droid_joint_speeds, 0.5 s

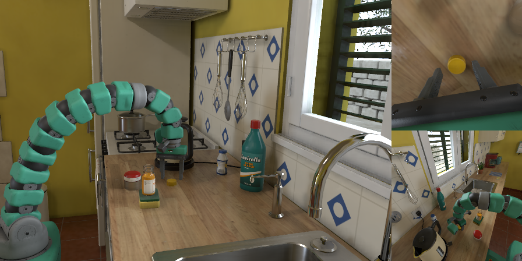R joints -24 8 13 17 -25 29 -51, 561 51 35, 0 -1 -100, -91 42 -1, 60. Torso joints 132. Camera 291 -1172 496, 28 94 -22, 96 -28 3

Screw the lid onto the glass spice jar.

[0.03, 0.00, 0.00, 0.03, -0.01, -0.04, 0.02, 0.82, 0.000]
